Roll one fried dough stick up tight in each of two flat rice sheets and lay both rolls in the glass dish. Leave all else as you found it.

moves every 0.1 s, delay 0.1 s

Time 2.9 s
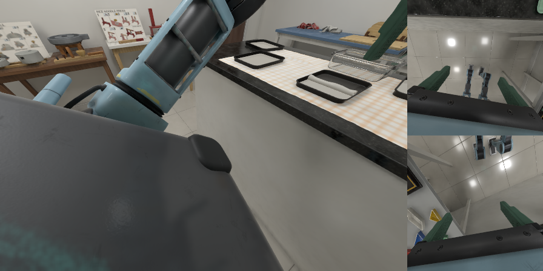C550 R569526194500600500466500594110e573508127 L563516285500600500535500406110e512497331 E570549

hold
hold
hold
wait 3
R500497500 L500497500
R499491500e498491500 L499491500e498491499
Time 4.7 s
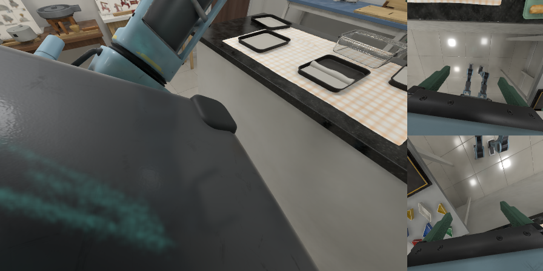C556 R573522197501600500466500594110e574505130 L567511288501600500535500406110e514493331 E570555

R500480500e497480500 L501480501e498479497
R500483500e498482499 L500484500e499482498
R501489501500500501500e498484498 L501489500e499484500
L502496500500500501500
R501500500
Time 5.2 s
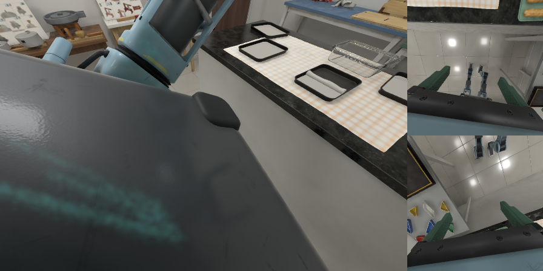C556 R577524198500600500466500594110e576506131 L570513289501600500534500406110e516494331 E570555

L500501500
L499498500
hold
R500499500 E499500
E486497
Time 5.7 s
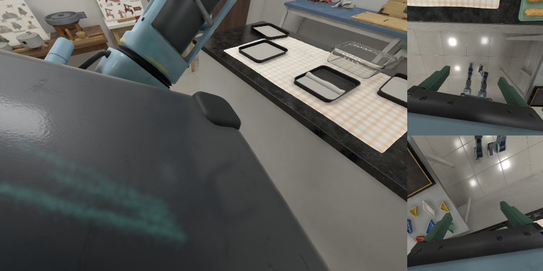C556 R577524199500600500466500594110e576506131 L570514289500600500535500406110e516495331 E570555

E461489
E429480
E397470
E371463
E355459
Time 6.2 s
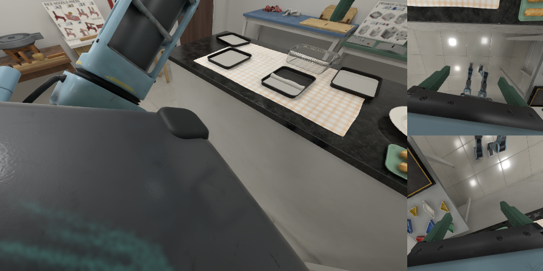C552 R582526218500600500444500583110e598508152 L553515304500600500557500418110e491496331 E556551

E351458
E358460
E377465
E406473
E442483
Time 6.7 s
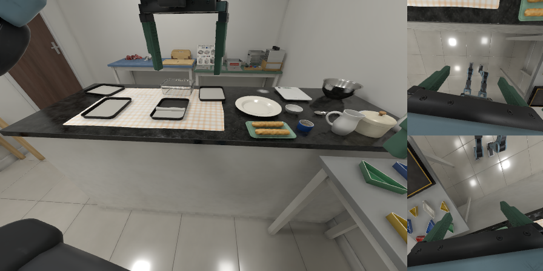C539 R567531276500600500402500520110e624512240 L486520317500600500598500480110e422501293 E512538

hold
hold
hold
hold
hold
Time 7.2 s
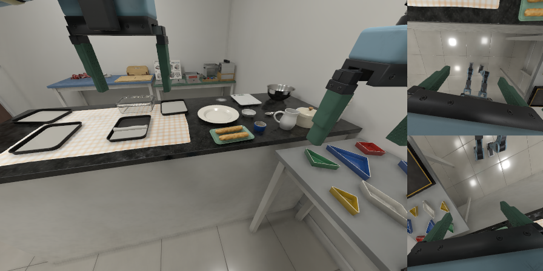C536 R555532288500600500400500500110e619514264 L468522312500600500600500500110e410503276 E500535

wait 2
B505500502
B515499507
B528497513
B541496519
B551496523
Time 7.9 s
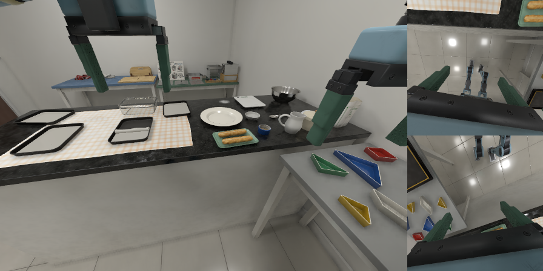C536 R555532288500600501400500500110e619514262 L468521312500600500600500500110e411503275 E500535

B557496526
B561495528
B563495529
B562496529
B557496527
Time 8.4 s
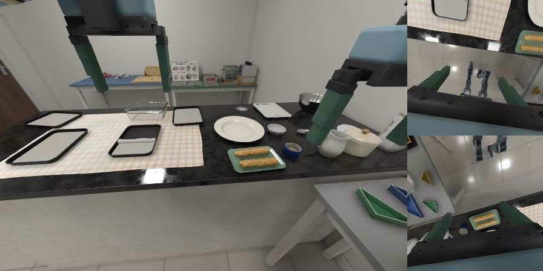C536 R555532288500600500400500500110e619514259 L468522312500600500600500501110e410503273 E500535

B550496523
B541497519
B531498514
B518498509
hold
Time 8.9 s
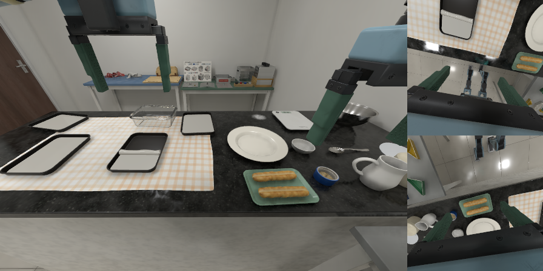C536 R555532288500600500400500500110e619514262 L468522312500600499600500500110e410502274 E500535

hold
hold
hold
hold
hold
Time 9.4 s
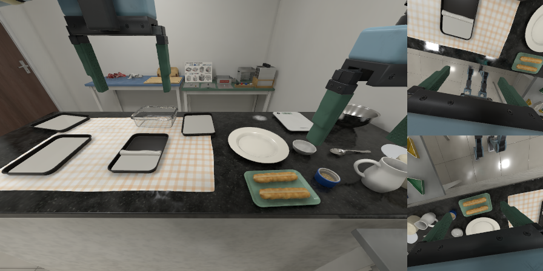C536 R555532288500600500400500500110e619514264 L468522312500600500600500500110e410503276 E500535

hold
hold
hold
hold
R501504502500504500460
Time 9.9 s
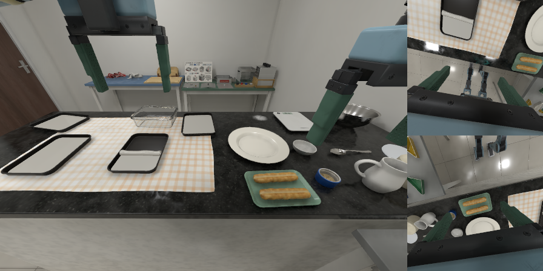C536 R555532288500600500400500500110e619514264 L468522312500600500600500501110e410503276 E500535

R502508503500508500460
R502511503500509500460
R502511504500509500462
R501512505500510500500
R501513505500511500500
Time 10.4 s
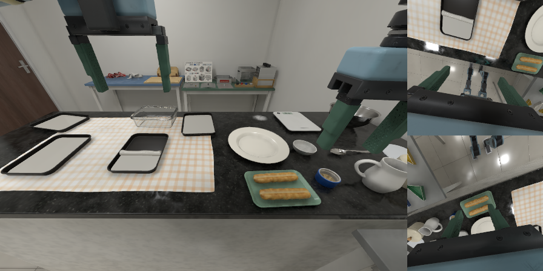C536 R556537289500600500401500515050e620516263 L468522312500600500600500500110e410503276 E500535

R501514506500512500500
R501515506500513500500
R502516506500514500500
R503517505500514500500e505504496
R503519506500515500500
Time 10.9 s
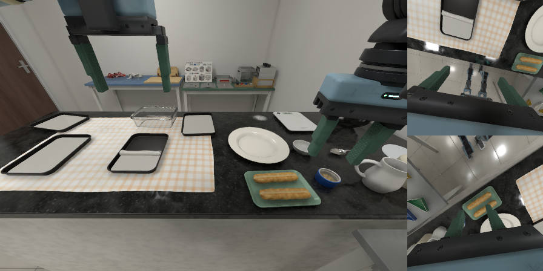C536 R557545292500600500408500538048e622519264 L468522312500600500600500501110e410502276 E500535

R503520508501516500500
R502521509500517500500
R502521509500517500500
R502521508500518500500
R502521507500518500500
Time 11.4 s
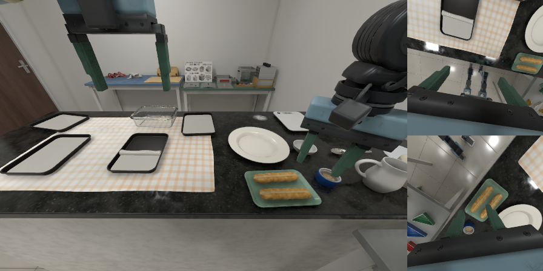C536 R558556296500600500424500565048e624522263 L468521312500600500600500500110e410502276 E500535

R502521507500517500500
R502520508501517500500e503504499
R503520507501517500500
R503519507500517500500
R502518507500516500500
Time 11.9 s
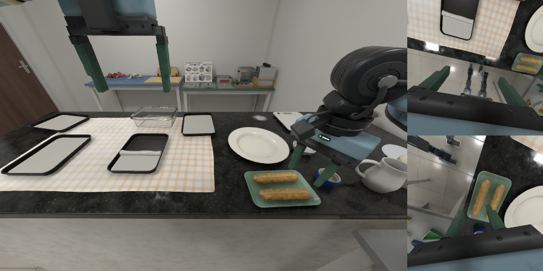C536 R560568300500600500449500586048e625526263 L468522312500600500600500500110e410503276 E500535

R502517507500515500500
R502516506500514500500
R502514505500513500500
R502513505501512500500
R502512506501511500500
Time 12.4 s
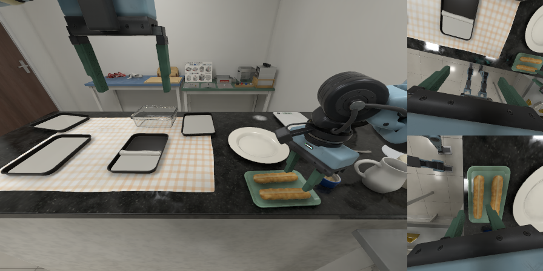C536 R561577304501600500475500597048e625530264 L468522312500600500600500501110e410503276 E500535

R501512506500510500500
R500511505500509501500e499501501
R500511503500509500500
R501509502500508500500
R501506502500505500500
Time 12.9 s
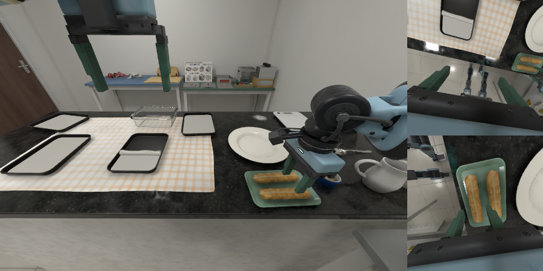C536 R561583306500600500493500600048e625531265 L468521312500600500600500501110e410502276 E500535

hold
hold
hold
R499503499500500500496
R499507499
R499510499500501500500
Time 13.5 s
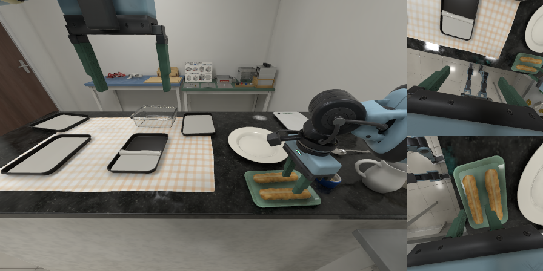C536 R561585306500600500496500600044e625532265 L468521312500600500600500500110e410502276 E500535

R500511500
R500513500
R500515500500501501500
R501514500
R501513500
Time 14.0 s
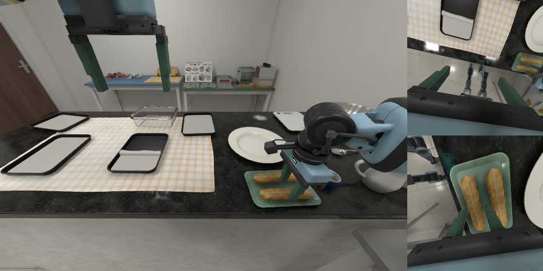C536 R561591306499600500498500600044e626535265 L468521312500600500600500500110e410502276 E500535

R500511500
R500509500501501500500
R500505500
R500502500
hold
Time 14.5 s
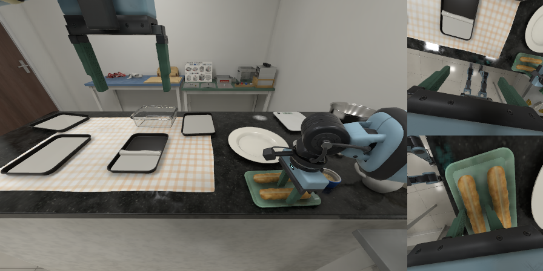C536 R561596306499600501499499600044e626537265 L468521312500600500600500500110e410502276 E500535

hold
R500500500500500500497
R500500500500500500496
R500500500500500500497
hold
R500500500500500500497
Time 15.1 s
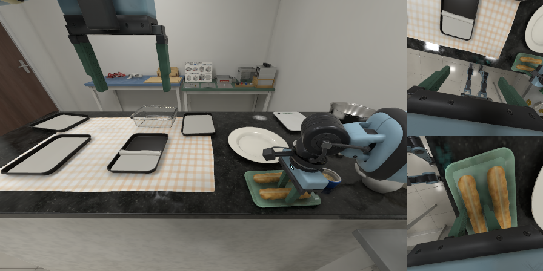C536 R561596306499600501499499600038e626538265 L468521312500600500600500501110e410502276 E500535

hold
R500500500500500500497
hold
hold
R500500500500500500497
hold
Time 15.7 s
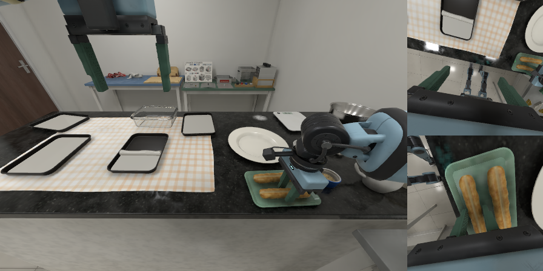C536 R561596306499600501499499600033e626538265 L468521312500600500600500501110e410502276 E500535

R500498500
R500493500500500500497
R500486501e498491500
R501481501499500500500
R501479502
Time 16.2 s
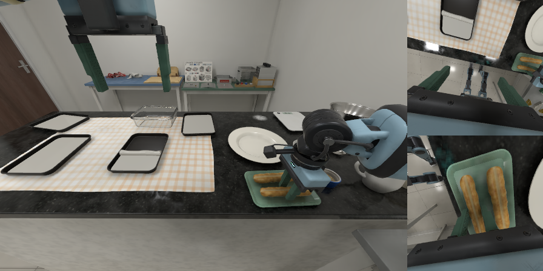C536 R561594307499600501499499600030e626536265 L468522312500600500600500500110e410503276 E500535

R500478502
R498476503500500499497
R497475506500500499508
R495475510
R492476514500501500508
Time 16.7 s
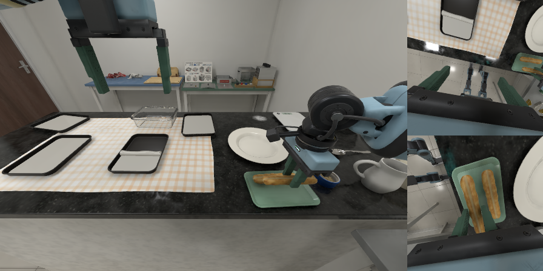C536 R561581308500600500499500600029e624532266 L468522313500600500600500501110e410503276 E500535

R490478516e485486510
R489482516
R490485515
R491486515
R493489513
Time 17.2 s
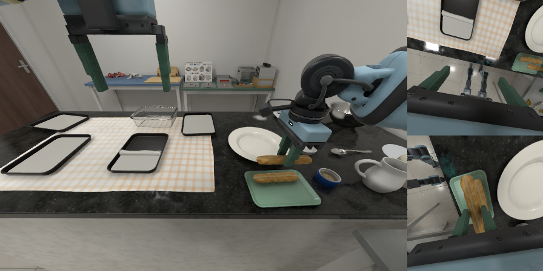C536 R556569316500600500499500600028e617525271 L468521312500600500600500501110e410502276 E500535

R496494508
hold
hold
hold
hold
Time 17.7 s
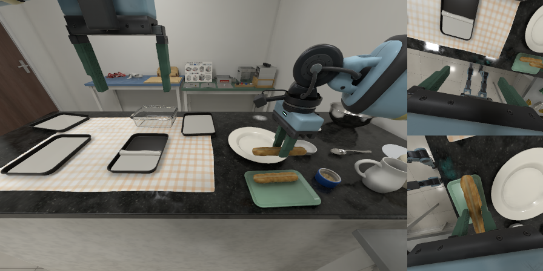C536 R554566320500600500499500600028e613524274 L468521312500600500600500500110e410502276 E500535

hold
B500501500
B500503500
B501505500
B502508500
B502510500
B503512500
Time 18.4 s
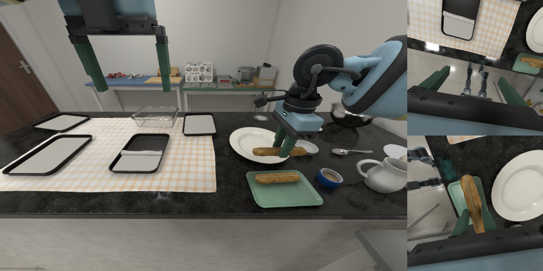C536 R554567320500600500500500600028e613524274 L468521312500600500600500501110e410503276 E500535

B503514500
B503516500
B504518500
B504520500
B504522499
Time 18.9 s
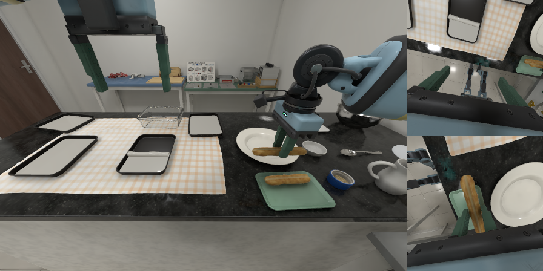C536 R554567320500600500500500600028e613524274 L468521312500600500600500501110e410503276 E500535

B505524499
B506525500
B506527500
B506529500
B506530500
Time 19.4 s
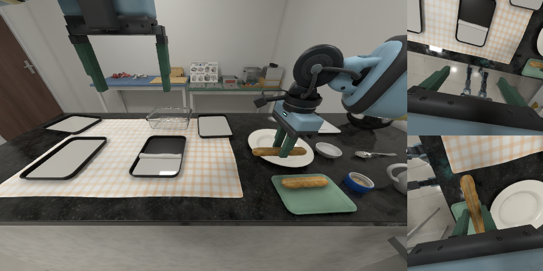C536 R554567320500600500500500600028e613524274 L468521312500600500600500501110e410502276 E500535

B506532500
B507533500
B507534499
B508535499
B508537500
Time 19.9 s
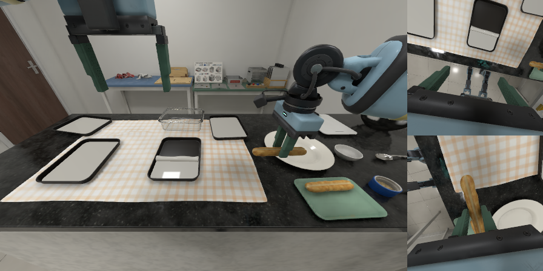C536 R554567320500600500500500600028e613524274 L468521312500600500600500500110e410502276 E500535

B508538500
B508538500
B508538500
B508539500
B508540499
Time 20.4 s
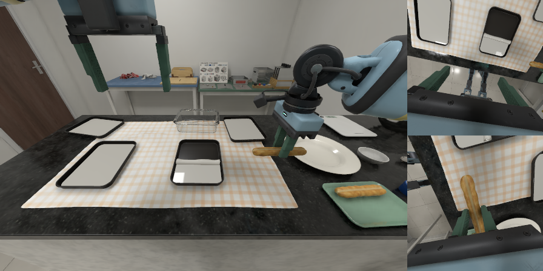C536 R554567320500600500500500600028e614524274 L468521312500600500600500500110e410502276 E500535

B508540499
B508540500
B509540500
B509541500
B508540499
